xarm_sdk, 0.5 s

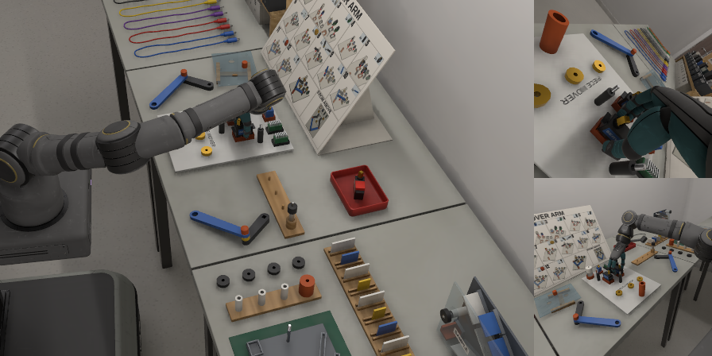R 541 89 39, 0 0 -100, -21 98 0, 37, tips 12 14 104, 17 64 105, 4 64 105. Camera 353 -1159 1134, 14 69 -71, 99 -16 4
arm.set_servo_cartesian([541.5, 89.1, 39.0, -180.0, 0.0, -167.9])
arm.set_gripper_position(394)
arm.move_thumb(12.3, 14.1, 104.3)
arm.move_index(17.5, 63.7, 104.9)
arm.move_middle(3.7, 64.4, 104.9)

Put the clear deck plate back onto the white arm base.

arm.set_servo_cartesian([541.7, 89.2, 67.7, -179.9, 0.0, -168.9])
arm.set_gripper_position(393)
arm.move_thumb(12.2, 14.4, 104.3)
arm.move_index(17.4, 63.9, 104.9)
arm.move_middle(3.7, 64.5, 104.8)
